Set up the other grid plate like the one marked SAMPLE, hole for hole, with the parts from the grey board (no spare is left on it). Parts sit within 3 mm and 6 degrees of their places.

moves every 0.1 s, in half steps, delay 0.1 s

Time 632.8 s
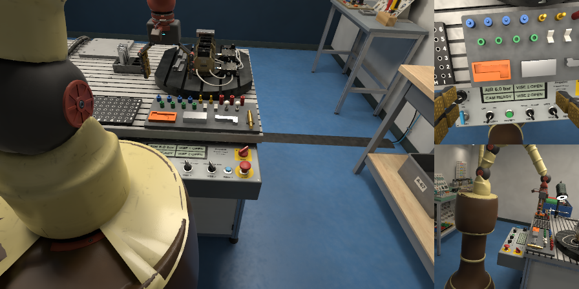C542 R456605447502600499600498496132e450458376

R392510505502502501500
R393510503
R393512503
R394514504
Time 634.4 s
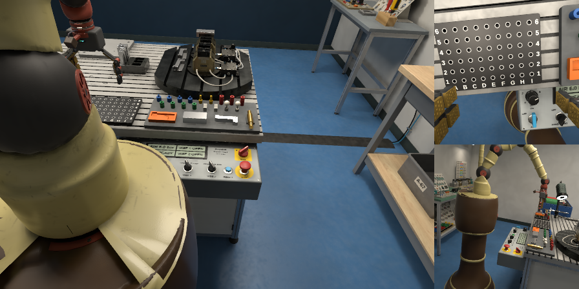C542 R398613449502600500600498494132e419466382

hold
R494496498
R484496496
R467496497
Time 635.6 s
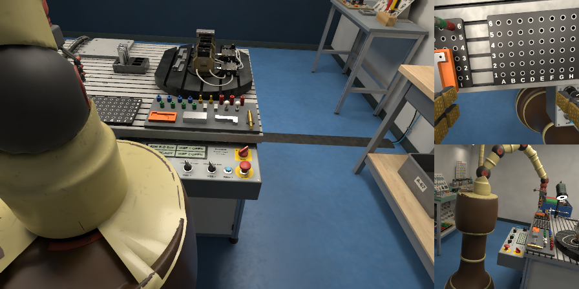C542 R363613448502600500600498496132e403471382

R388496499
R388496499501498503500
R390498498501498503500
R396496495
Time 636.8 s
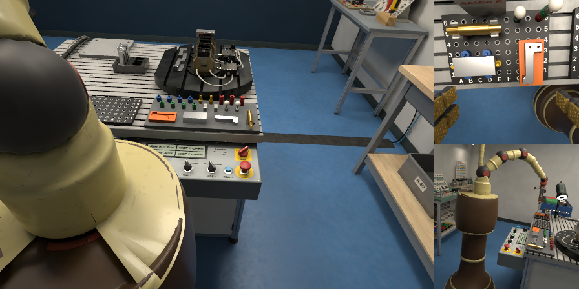C542 R316613447501600500600499498132e378488382

hold
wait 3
R505496498
R507496499
hold
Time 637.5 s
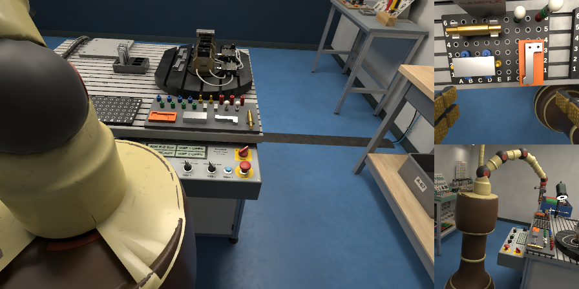C542 R317613448501600500600499498132e378488382

hold
hold
R509496499500500500460
R519498501500500500460
R535498504500500500460
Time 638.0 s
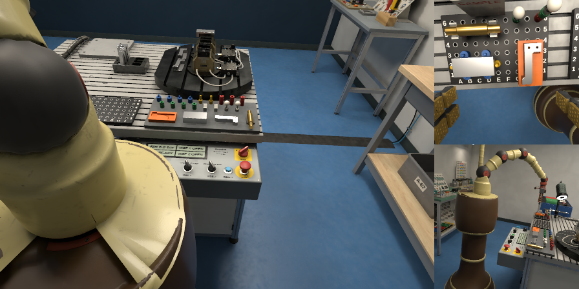C542 R317613448501600500600499498132e378488382

R552500505
R572500509
R590504512500500500460
R602502516500500500460
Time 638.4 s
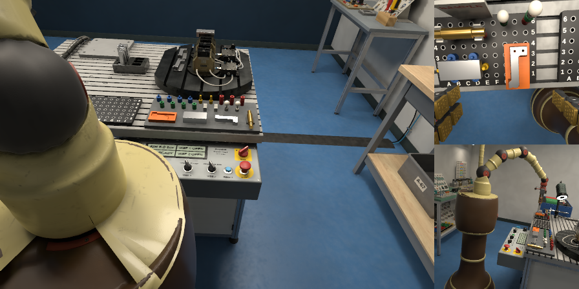C542 R326614449501600500600499498121e383485383

R612506517501500498460
R614506517501500498460
R614506517501500498460
R612502518500500500460
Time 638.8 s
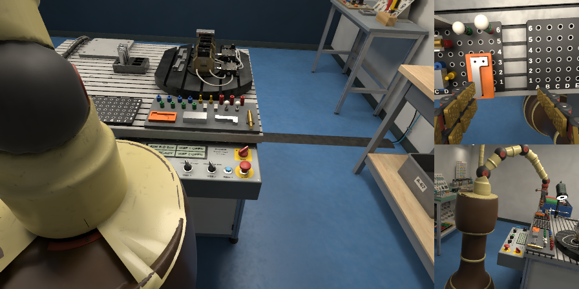C542 R348616453501600500600499499085e394480385

R614502517498500499460
R613502515499500497466
R613502515501500498500
R611502514
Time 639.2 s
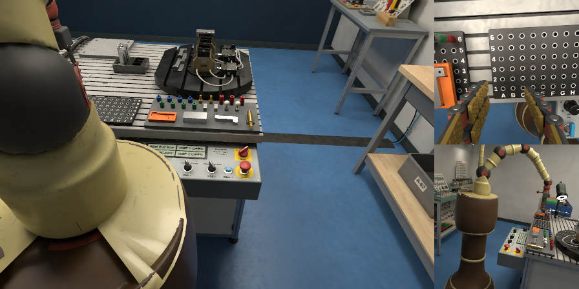C542 R370617457501600499600499499049e405476388

R612502512
R611502514
R613506515
R614506517
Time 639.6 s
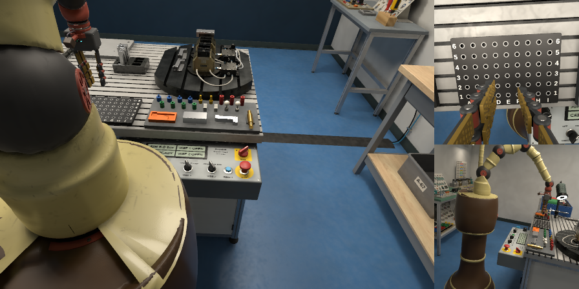C542 R392618460501600500600499499033e416474390

R614506517
R613506515
R612508512
R609508513
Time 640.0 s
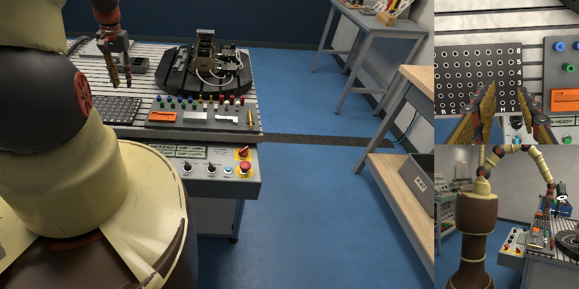C542 R414620464501600500600499499033e428474392

R609506515
R610504518
R610504518
R610504516
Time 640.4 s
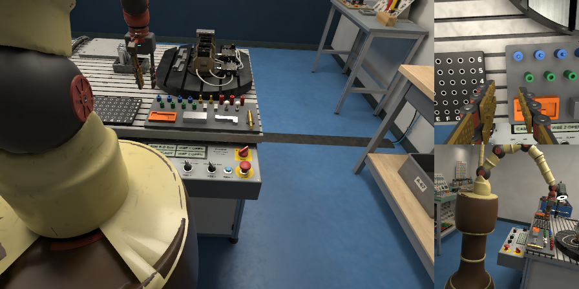C542 R436622468500600500600499499033e439476395

R611502514
R611500514
R610500516
R611504514
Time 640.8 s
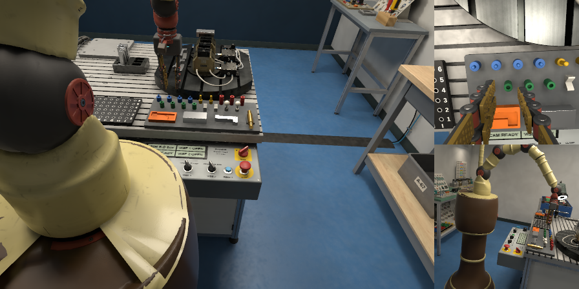C542 R459623471500600500600500499033e451479397

R611506514501498498500
R611506514
R609504515
R601506512
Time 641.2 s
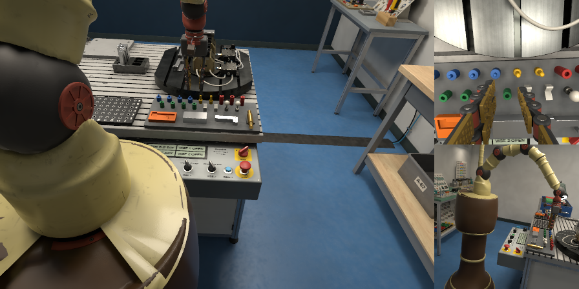C542 R481625475500600500600500500033e463484399

R590506512
R574502509
R557500509
R536500502
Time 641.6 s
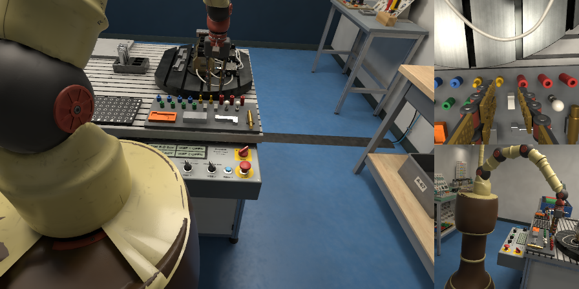C542 R500626478500600500600500500033e473489401

R523498503
R511496500
R503496499
hold
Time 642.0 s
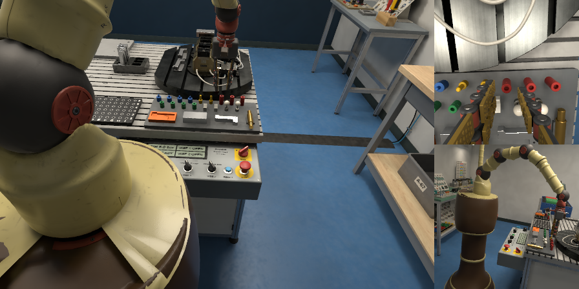C542 R506627479501600500600499500033e476492402

hold
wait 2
R496496498
R493496497
hold
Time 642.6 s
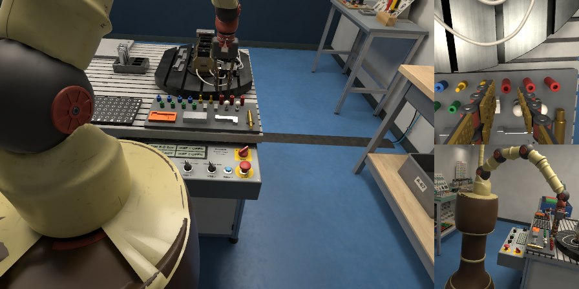C542 R506627479501600500600499500033e476492402

hold
hold
R500500496500500500495
R500506496
R500518496
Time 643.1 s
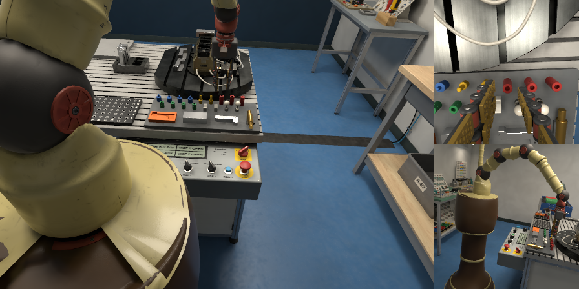C542 R506627479501600500600499500033e476492402

R500528496500502500505
R500538496
R500542496
R500542496
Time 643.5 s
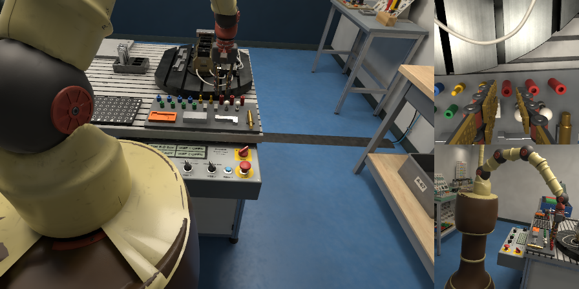C542 R506633479501600499600499499028e477495403

R500534496
R498524495
R499510497
R499502497
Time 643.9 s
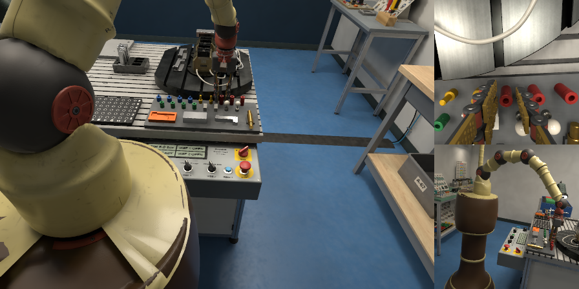C542 R506641479501600499600499499028e477500405

hold
hold
R497496497500500500472
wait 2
R499496497
hold
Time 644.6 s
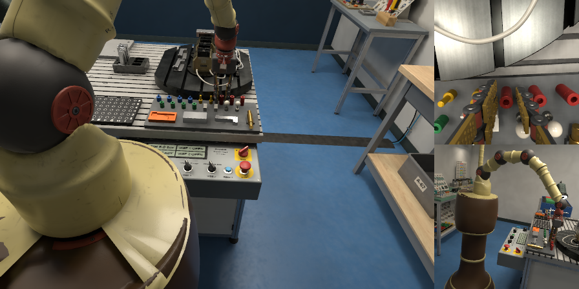C542 R506642478501600499600499499028e478501405

hold
hold
Re502502510
hold
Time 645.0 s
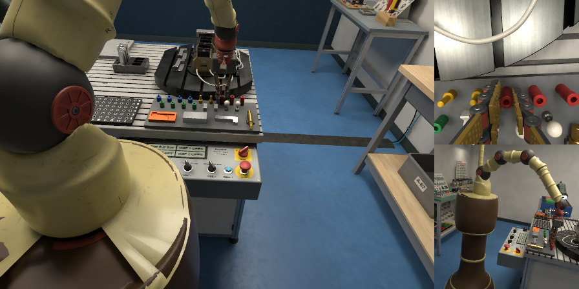C542 R506642478501600499600499499016e478501405

hold
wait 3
R499494497
R499490497
R499486497
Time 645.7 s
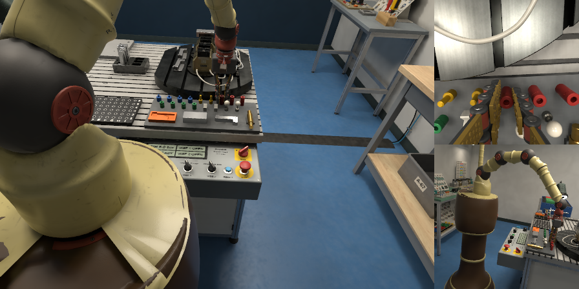C542 R506641478501600499600499499016e478500406

R499484497
R497484497
R497484497
R497484497
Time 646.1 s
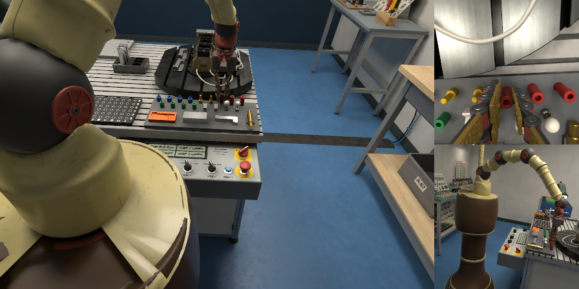C542 R506639478501600500600499499016e478499405

R497486497
R497486497
R499486497
R499488497
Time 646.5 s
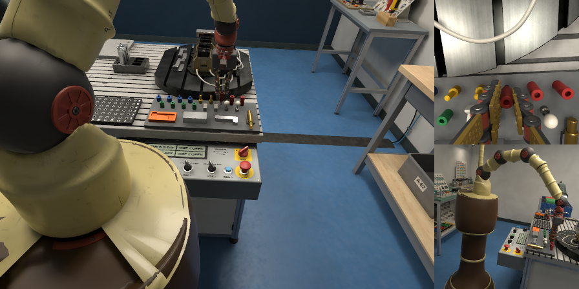C542 R506637478501600499600499499016e477497405

R500490496
hold
hold
hold
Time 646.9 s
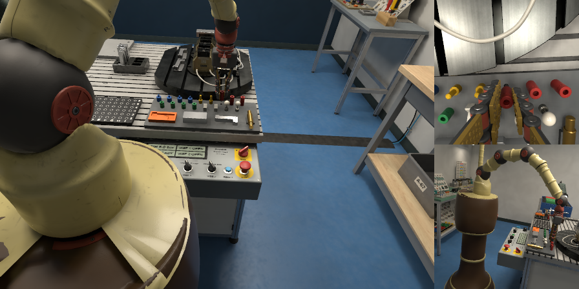C542 R506636478501600499600499499016e477496404

hold
R496490498
R496480498
R495462496
R492452494
R472450495501498498500
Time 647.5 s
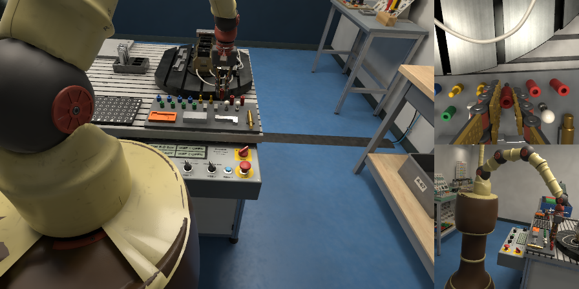C542 R506633478501600499600499499016e477494403

R448462495
R419478497500500500500
R402490496
R392496494
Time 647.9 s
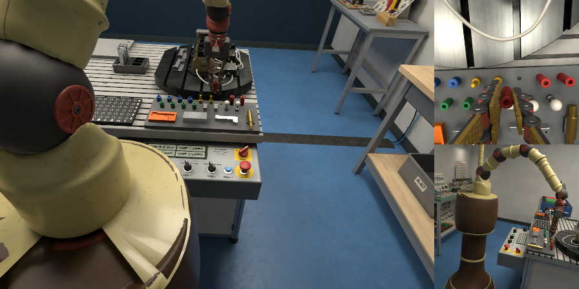C542 R497626478502600500600498499016e471488401

R388494492
R388494492
R389494490
R388496492
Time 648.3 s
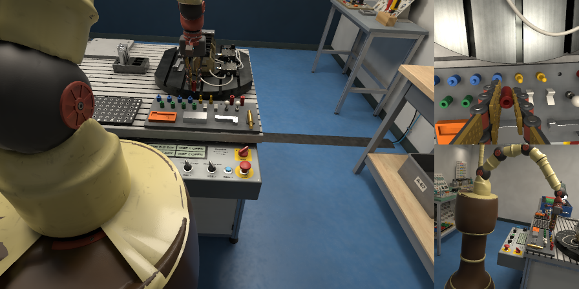C542 R475626477502600500600498499016e459484401

R387496496
R384496497
R387496496
R388500494
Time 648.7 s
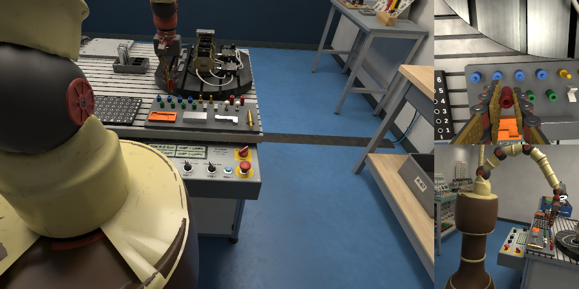C542 R452625476502600500600498499016e447482401

R390500493
R391500491
R391496491
R388496492
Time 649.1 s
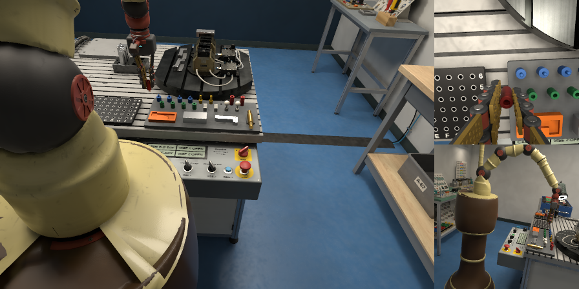C542 R430626475502600500600498499016e435482400

R388496494
R389496495
R391494496
R390496493
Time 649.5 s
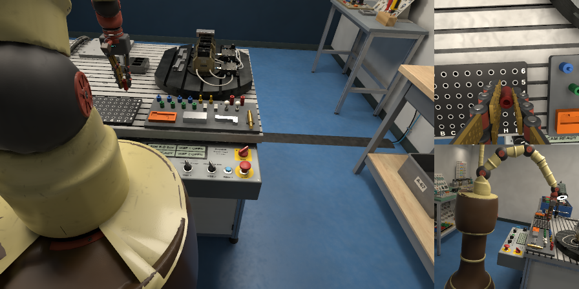C542 R407626474502600500600498499016e423484400

R390498493
R391496496
R397498498
R415512495
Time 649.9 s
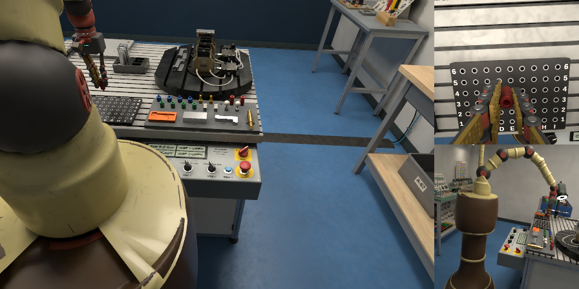C542 R384626473502600500600498499016e411487399

R438526493
R467540495
R490546498
R502538501
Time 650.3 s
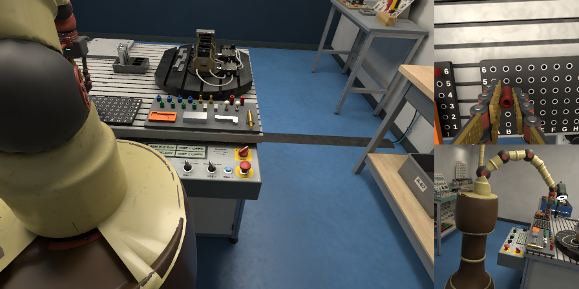C542 R370631472502600500600498499016e403493399

R504522500
R503506499
hold
hold
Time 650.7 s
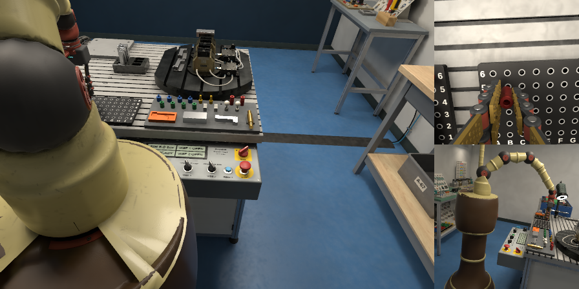C542 R370637473501600500600499499016e402497401

hold
hold
hold
hold
R507496499
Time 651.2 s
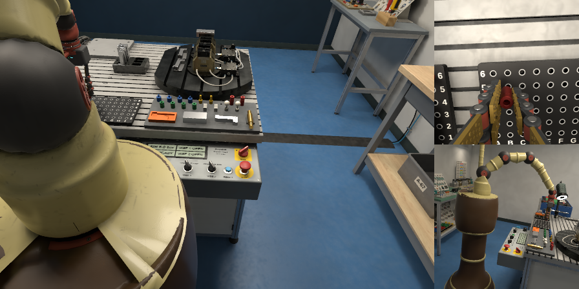C542 R370637473501600500600499499016e402497401

hold
hold
hold
R503498499
R503500499
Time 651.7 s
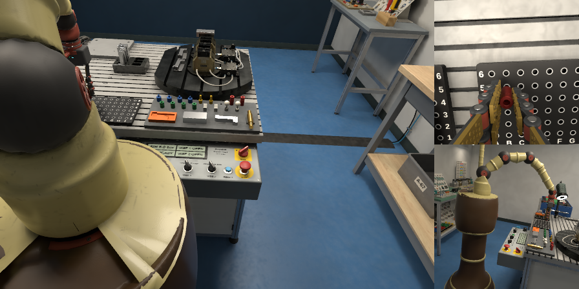C542 R371637473501600500600499499016e402497401

R504502500
R504502500
R504504502
R502504501
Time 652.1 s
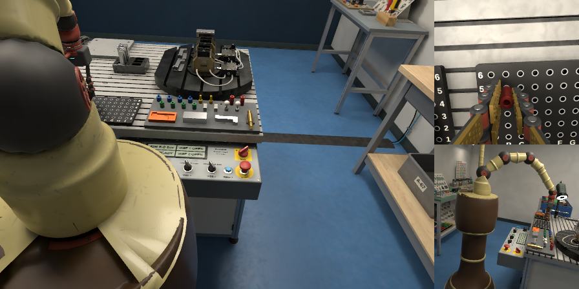C542 R371638473501600500600499499016e402498402

R503504499
R503502499
R503502497
R503504497
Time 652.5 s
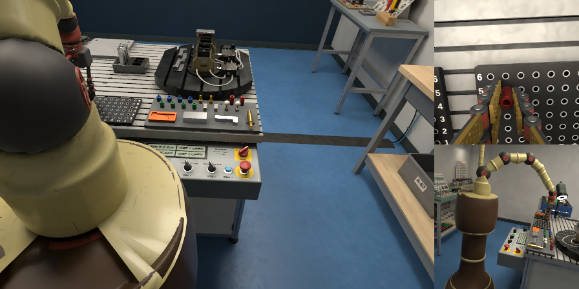C542 R371640473501600500600499499016e402499402

R503508499
R503496499
hold
hold
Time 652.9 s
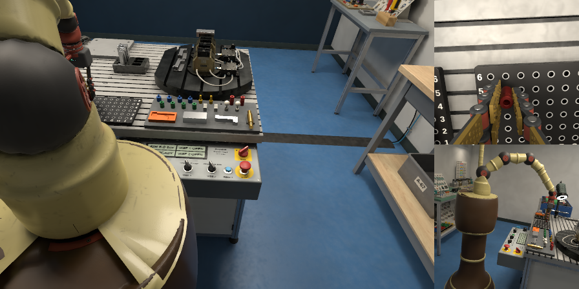C542 R371640473501600500600499499016e402500403

hold
hold
hold
R502496494
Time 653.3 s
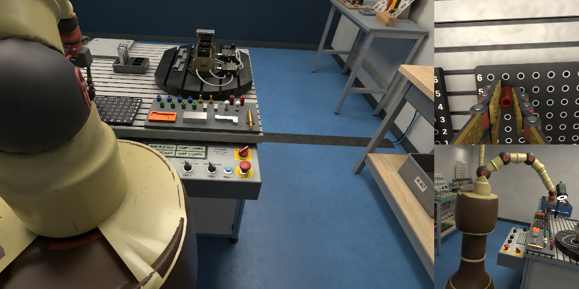C542 R371640474501600500600499499016e402499402

hold
R502496494
hold
hold
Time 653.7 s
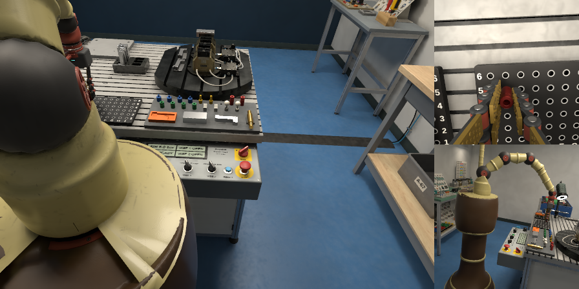C542 R371640473501600500600499499016e402499402

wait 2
R503498497
R503500497
R503502497
R503502499
R503504497
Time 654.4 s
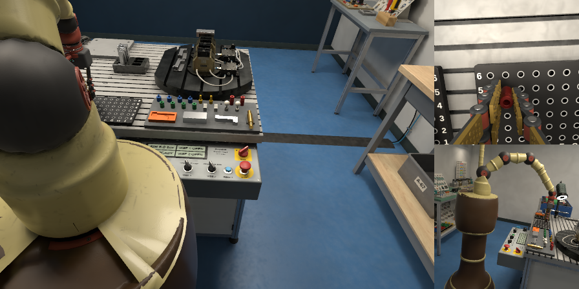C542 R371640473501600500600499499016e402499402

hold
R503500497
R503500497
R503502497
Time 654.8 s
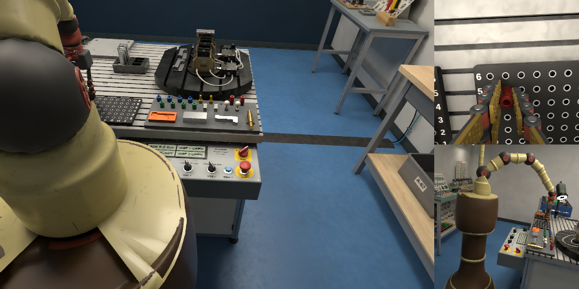C542 R371641473501600500600499499016e402500402

R503502497
R503502497
hold
R502500496
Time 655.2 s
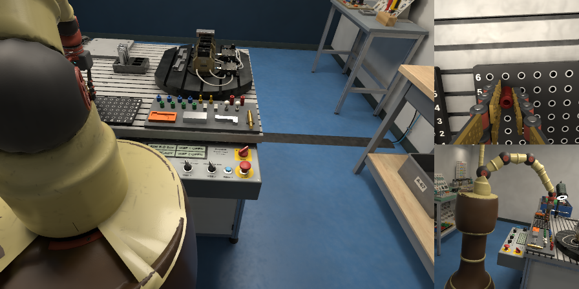C542 R371642473501600500600499499016e402500403

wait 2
R503502497
hold
R503504497
R503506497
hold
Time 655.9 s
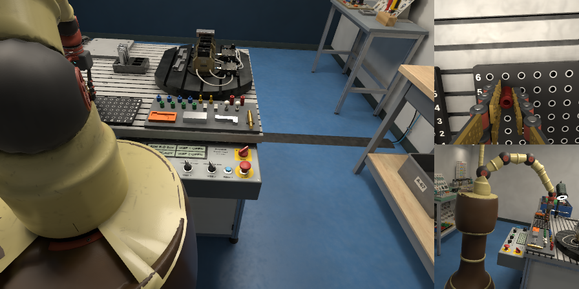C542 R371642473501600500600499499016e402500403

R503508497
hold
R503510497
hold
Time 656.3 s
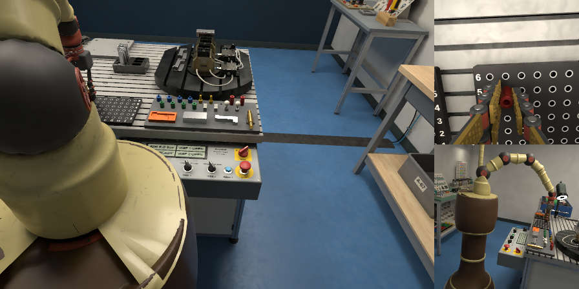C542 R371642473501600500600499499016e402501403

hold
R503506497
R503504497
R503500497
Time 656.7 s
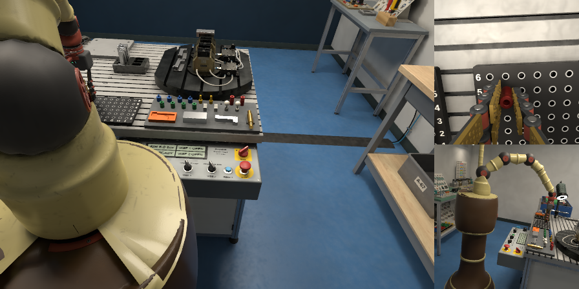C542 R371642473501600500600499499016e402501403

R503498497
R503496497
R503494497
R503492497
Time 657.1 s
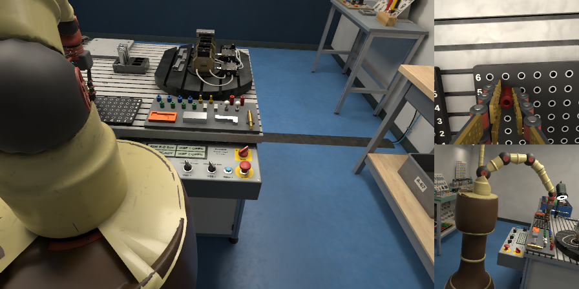C542 R371642473501600500600499499016e402500403

R503490497
hold
hold
hold
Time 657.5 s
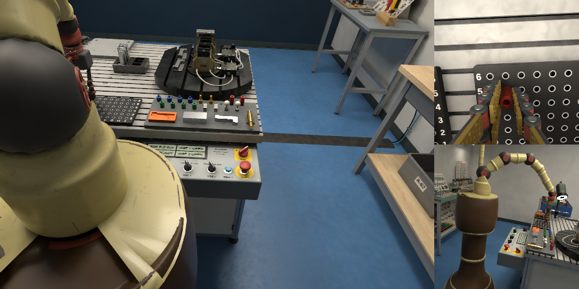C542 R371641473501600500600499499016e402500402

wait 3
R503498497
R503500497
hold
R503502497
R503502497
R503502497
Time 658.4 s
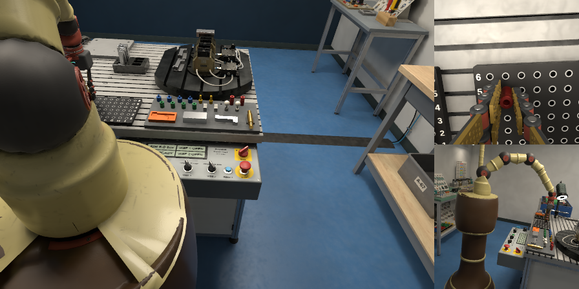C542 R371642473501600500600499499016e402500402

hold
hold
R503496499
hold
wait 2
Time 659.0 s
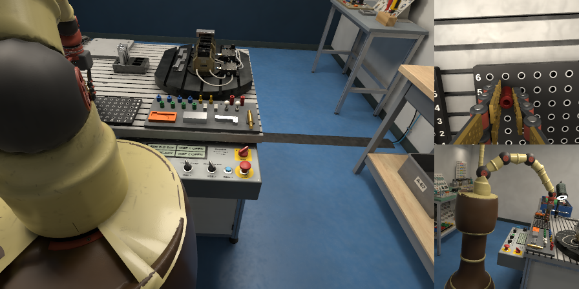C542 R371642473501600500600499499016e402500403

R503496497500500500514
hold
hold
hold
hold
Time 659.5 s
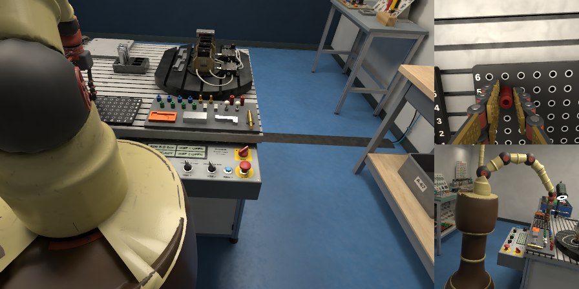C542 R371642473501600500600499499024e402500403

R501496498
hold
hold
hold
R503492497
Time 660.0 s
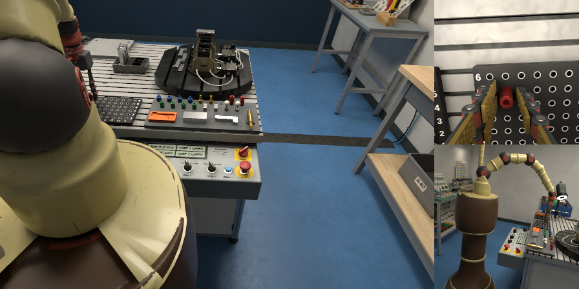C542 R371642473501600500600499499030e402500403

R503484497
R503466497
R505450498
R517442501
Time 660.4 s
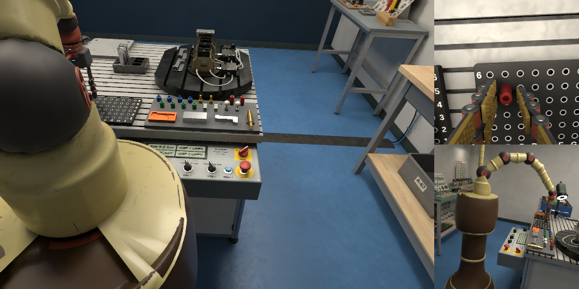C542 R371638473501600500600499499030e402498402

R537450500
R570468503
R598486504500500500500
R612498506
